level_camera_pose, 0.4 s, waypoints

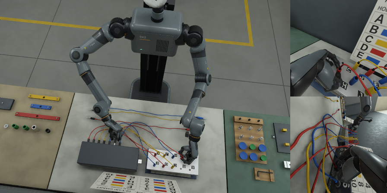R -152 1349 356, -10 69 -71, 95 -14 -27, 11, tips 17 28 123, 25 65 125, 6 44 75, -13 40 66. L 247 1294 227, -65 69 -32, -56 -15 82, 2, tips 16 -33 107, 25 -56 109, 6 -45 63, -14 -43 56. Base. Camera 1394, 2 90 44, 100 -3 0
R462837339490569429595486473011t500500500i500500500m500500500r500500500 L562824307435569468444485582002t500500500i500500500m500500500r500500500 B500500500

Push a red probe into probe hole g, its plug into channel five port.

R462838338490569429595486473002t500506500i500491500r500500499 L562826307436570469444484581000t503487495i499513492m500500501
